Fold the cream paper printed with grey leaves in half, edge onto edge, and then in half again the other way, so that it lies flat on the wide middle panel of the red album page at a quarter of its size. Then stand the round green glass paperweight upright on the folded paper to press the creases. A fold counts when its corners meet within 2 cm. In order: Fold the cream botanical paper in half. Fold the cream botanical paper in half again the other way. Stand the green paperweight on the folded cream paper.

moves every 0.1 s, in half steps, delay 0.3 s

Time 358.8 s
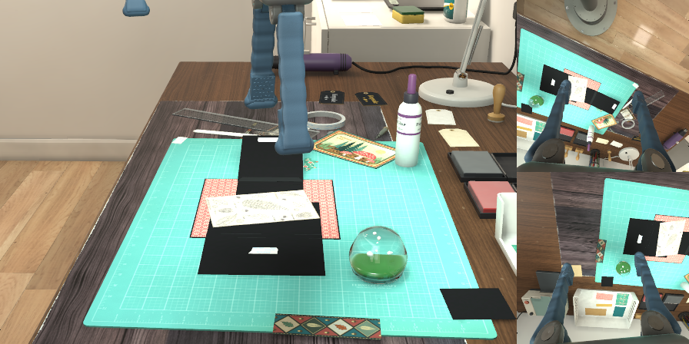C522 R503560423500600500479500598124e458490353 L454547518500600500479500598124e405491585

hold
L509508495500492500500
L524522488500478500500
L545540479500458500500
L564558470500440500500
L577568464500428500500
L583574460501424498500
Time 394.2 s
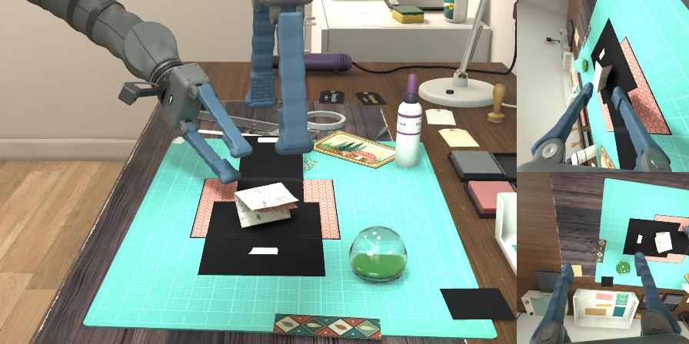C522 R503560424500600500479500598124e458490353 L490600501554550432469587539040e389537584

L459462559554498543500
L455456564557498547500
L452454565558498547500
L450450564558500547500
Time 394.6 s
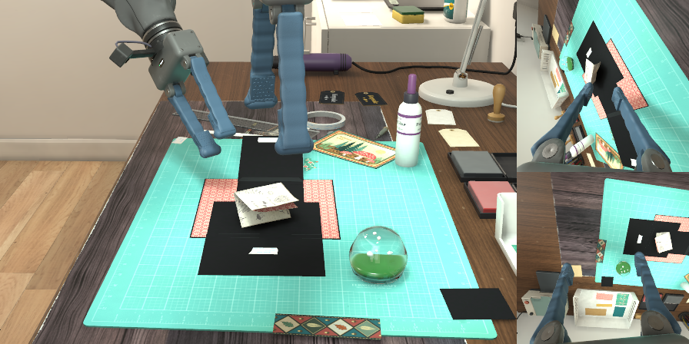C522 R503560424500600500479500598124e458490353 L483594508542573446455569557040e391520589

L454452561555500546500
L457454554550500542500
L464462546541500536500
L470470536534500529500
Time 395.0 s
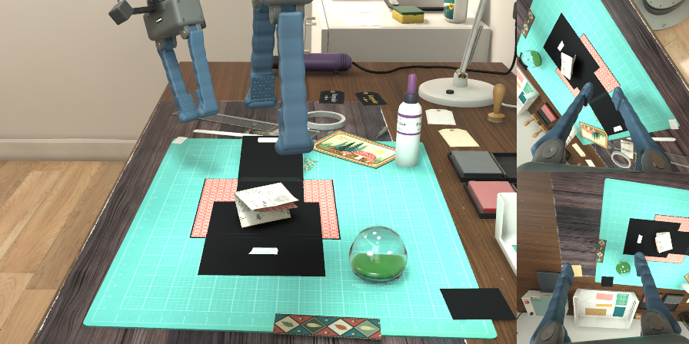C522 R503560423500600500479500598124e458490353 L475587519521594474442534574040e397508589

L481480525522500520500
hold
L497496503507500505500
hold
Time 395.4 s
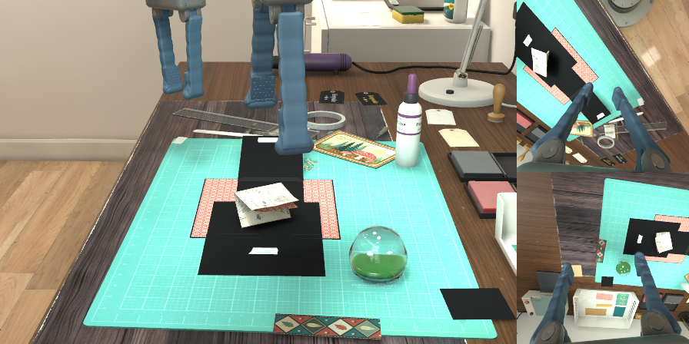C522 R503560423500600500479500598124e458490353 L469581527503600496438506578040e406498584

L500500500
hold
R502502501500500500464
R510516508501496498500
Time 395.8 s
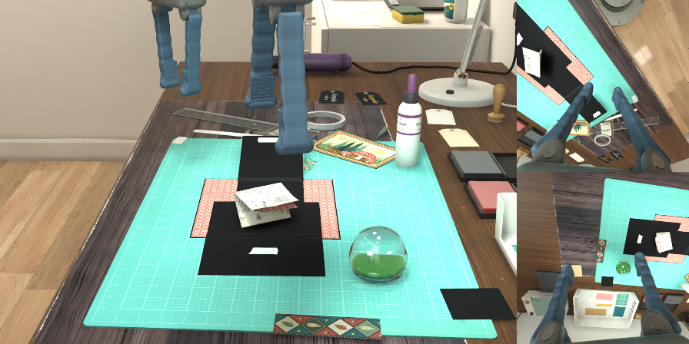C522 R503560423500600500479500598124e458490353 L469580527500600500438500578040e408496583

R522534520502490496500
R537556532503484493500
R548572541505480489500
R555582546505476487500
R556586549505476487500
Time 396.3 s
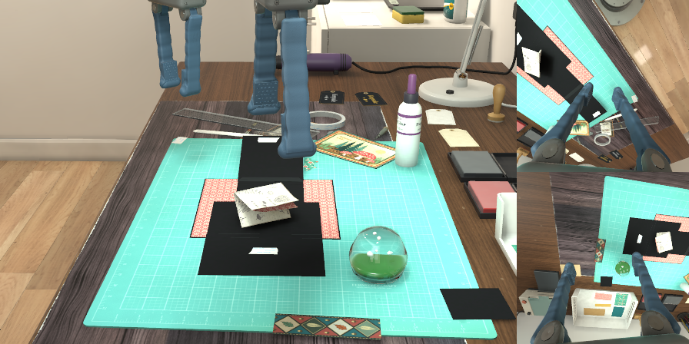C522 R504562425501600500477500597103e459491354 L469580528500600500438500578040e408496583

R558586549505474487500
R558584549506476485500
R558580549505478487500
R558572549505482489500
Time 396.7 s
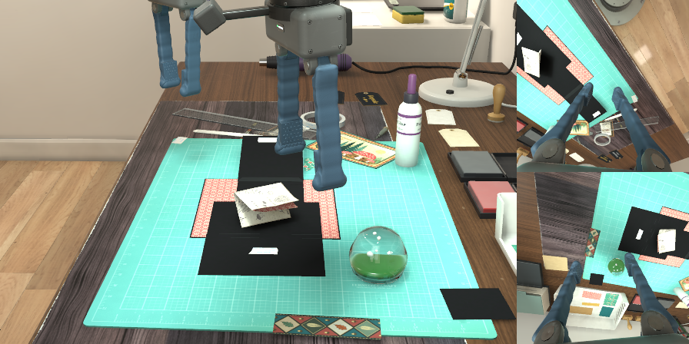C522 R513575432506600503465499594088e462501362 L469580528500600500438500578040e408496583

R558556549504488491500
R556542549
R548528541
R538520533
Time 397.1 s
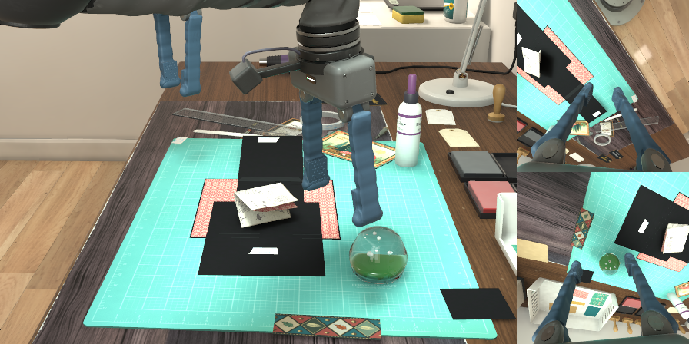C522 R523588440511599506453500588088e463512371 L469580528500600500438500578040e408496582

R525510519
hold
hold
hold
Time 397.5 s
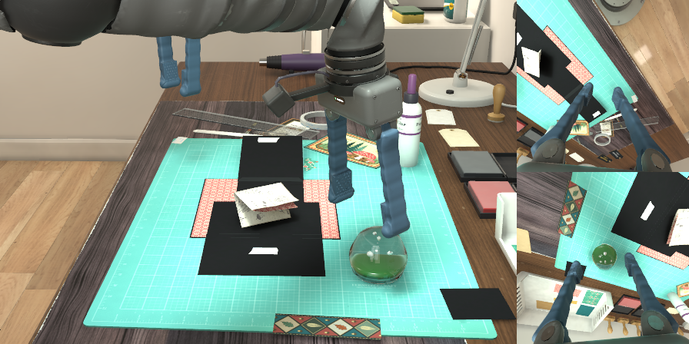C522 R531595447513599508450500587088e464517384 L469580528500600500438500578040e408496582

hold
R503514503
R505530504
R508554507
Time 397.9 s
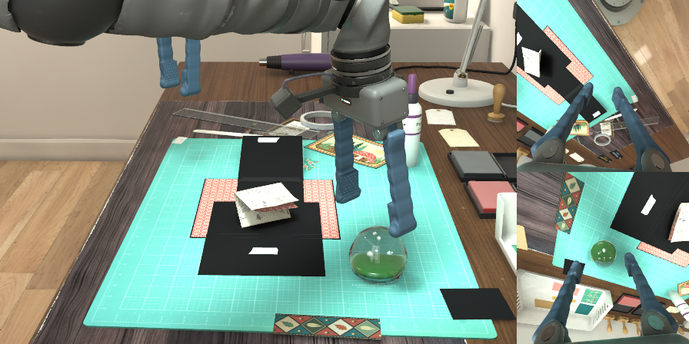C522 R532595448514599508450500587088e464517386 L469580528500600500438500578040e408496583

R510566508
R510568506
R509564506
R507550503
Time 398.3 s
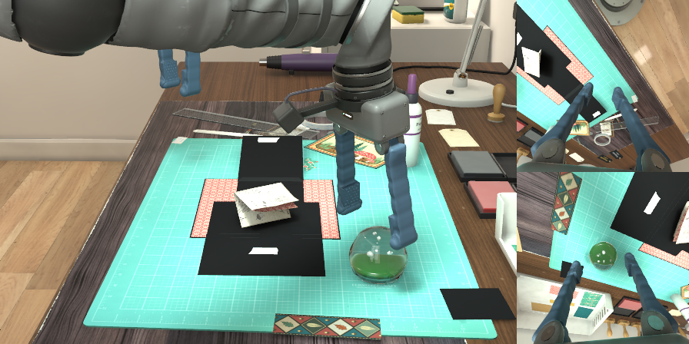C522 R533601448514599508450500587088e463520388 L469580528500600500438500578040e408496583

R505538504
R504522502
hold
hold
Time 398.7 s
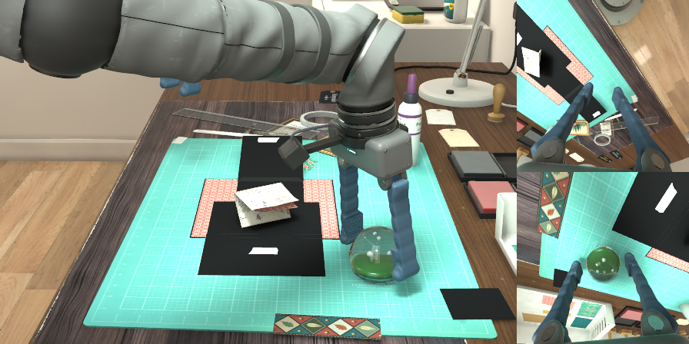C522 R535611449513599508450500587088e461526395 L469580528500600500438500578040e408496583

R500500500
hold
hold
R500500500500498500460
R500500500500498500460
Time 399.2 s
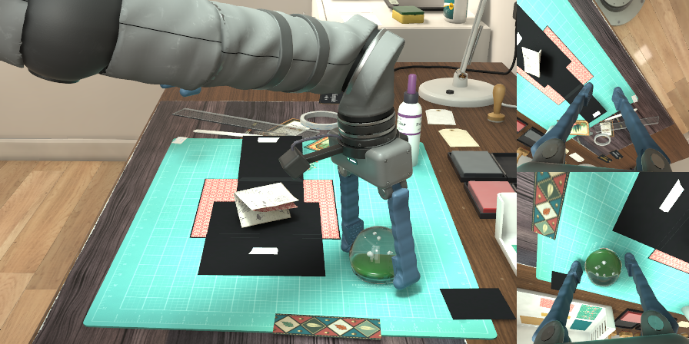C522 R535613449514599508450500587088e461527397 L469580528500600500438500578040e408496583

R500500500500500500460
R500500500500500500460
R500500500500500500460
R500500500500500500490
R500500500500500500490
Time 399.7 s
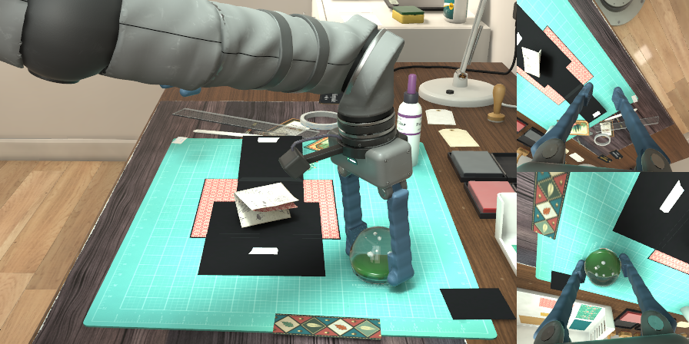C522 R535613449514599508450500586067e461527397 L469580528500600500438500578040e408496583

R500500500500500500490
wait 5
R496478505
R489456511e510472480
R480424522e515454469
R465410533
R446420549
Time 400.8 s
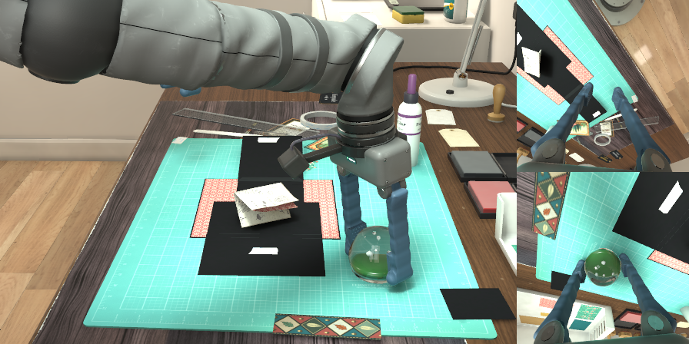C522 R535612450514599508450500586066e461527396 L469580528500600500438500578040e408496583

R429442564
R416464574
R411478581
R409488582
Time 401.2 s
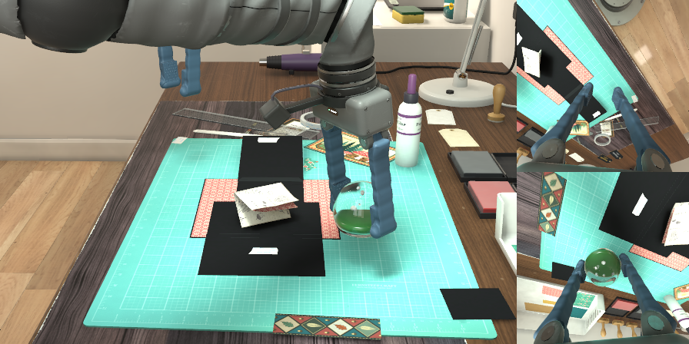C522 R529599456514599508450500587066e463520391 L469580528500600500438500578040e408496583

R413496581
R423506577e495496545
R437516570e494502547
R454520555
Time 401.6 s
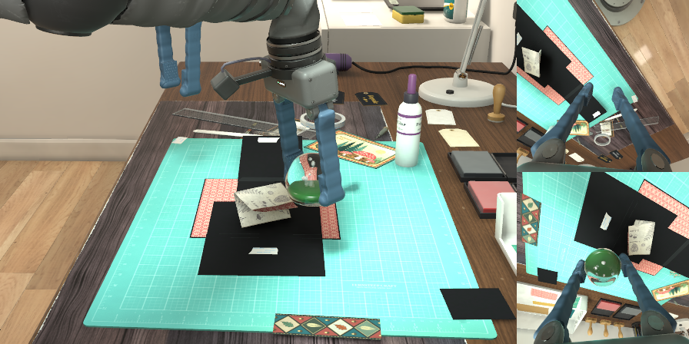C522 R514596469514599508450500587066e463517392 L469580528500600500438500578040e408496583

R468520541
R482512523
hold
hold
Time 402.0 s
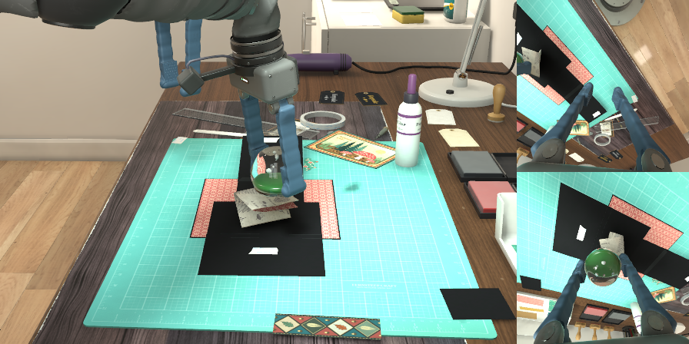C522 R504598481514599508450500587066e463517400 L469580528500600500438500578040e408496583

hold
R500498500
hold
R498500504
R494508509
R492512514
R490516515
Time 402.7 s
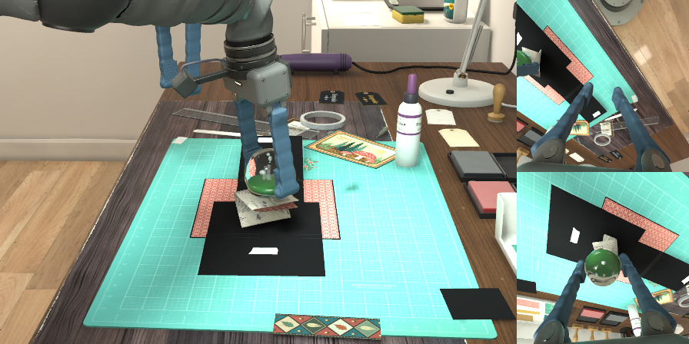C522 R503600483514599508450500587066e462518402 L469580528500600500438500578040e408496583

R491514516
R489516517
R490516515
R490518515
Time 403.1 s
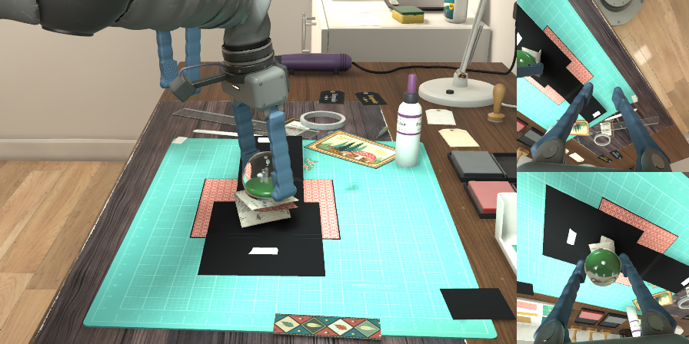C522 R502602484514599508450500587066e461520404 L469580528500600500438500578040e408496583

R494514510
hold
hold
hold
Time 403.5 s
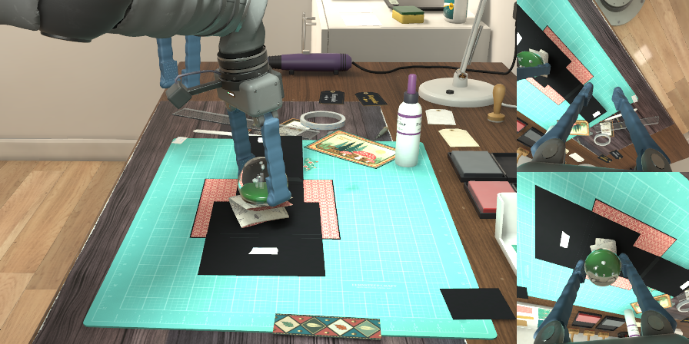C522 R500605487514599508450500587066e460521407 L469580528500600500438500578040e408496583

R496504505
R494510509
R493516512
R494518510
R495516507
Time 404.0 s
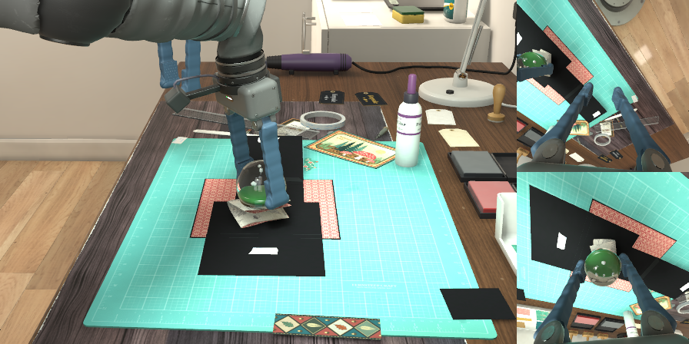C522 R500606488514599508450500587066e460522407 L469580528500600500438500578040e408496583

R496516505
R498512504
R499510502
hold
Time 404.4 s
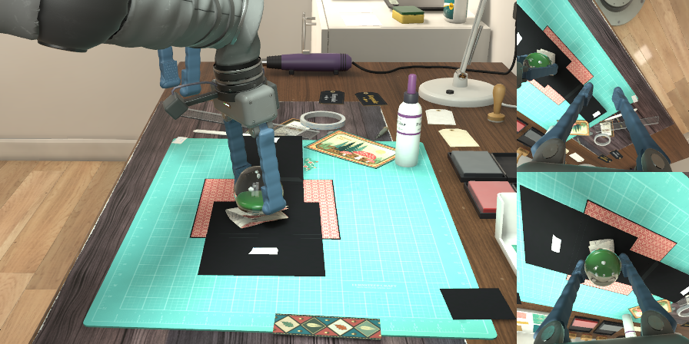C522 R499609490514599508450500587066e459524410 L469580528500600500438500578040e408496583

hold
hold
R500498500
hold
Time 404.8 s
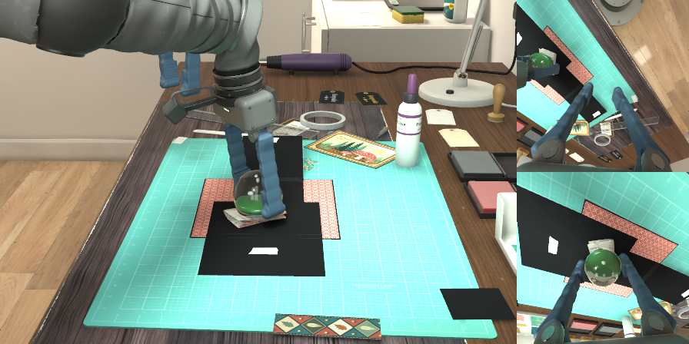C522 R498611490514599508450500586066e459525410 L469580528500600500438500578040e408496583

hold
hold
R500498500
hold
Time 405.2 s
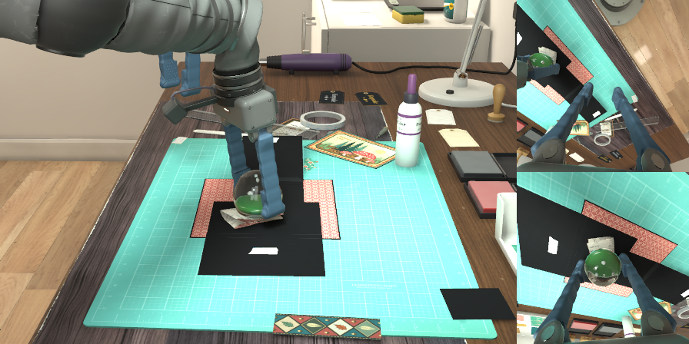C522 R498611490514599508450500587066e459525410 L469580528500600500438500578040e408496583

hold
hold
R500498500
hold
hold
hold
hold
R500500500500500500526
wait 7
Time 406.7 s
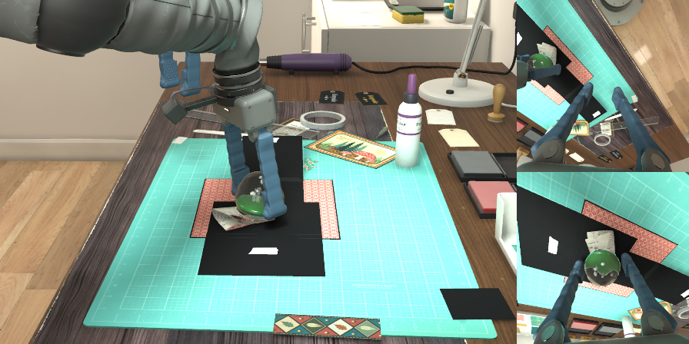C522 R498611490514599508450500586087e459525410 L469580528500600500438500578040e408496583

hold
R506504500495500513500
R511508500492500525500
R512508503492500531500
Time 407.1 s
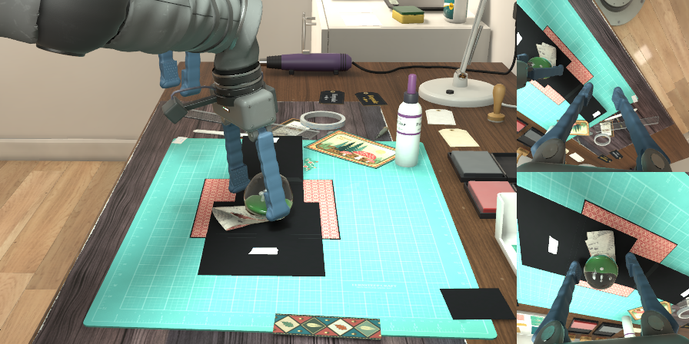C522 R498611490514599508450500586092e459525410 L469580528500600500438500578040e408496583

R512508503492500529500
R508506501492500525500
R502504501495500517500
R498502499
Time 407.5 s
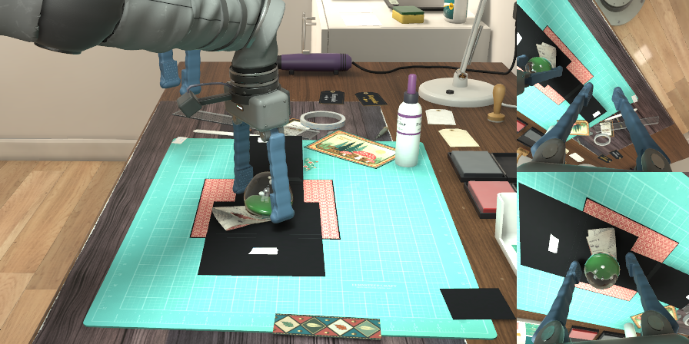C522 R500611490503600505450497587092e456526418 L469580528500600500438500578040e408496583

hold
hold
hold
hold
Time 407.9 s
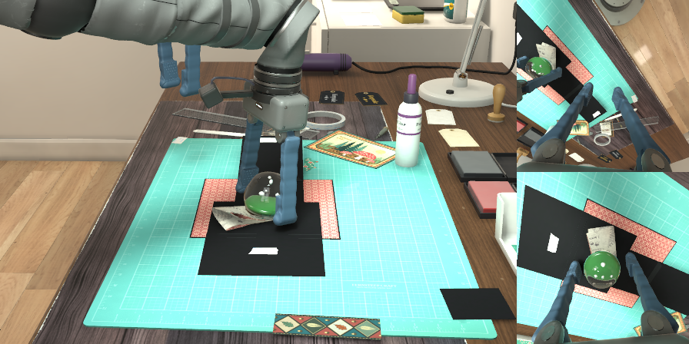C522 R501612491491600502450493587092e448526433 L469580528500600500438500578040e408496582

R502500501500500500460
R502500501500500500460
R500500500500500500460
R501500498500500500460
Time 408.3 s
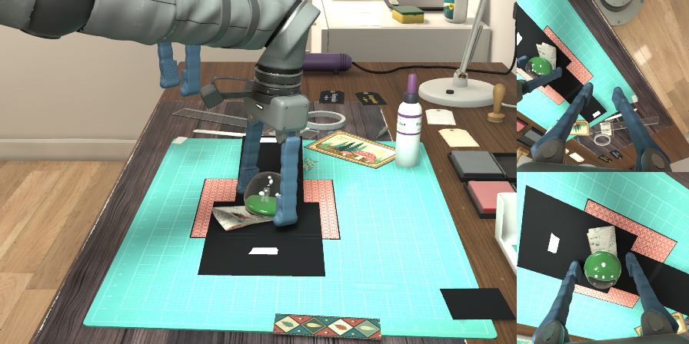C522 R501612490491600502450494587092e448526433 L469580528500600500438500578040e408496583

R500500500500500500460
R501500498498500499490
R500500500498500499490
R500500500500500500490
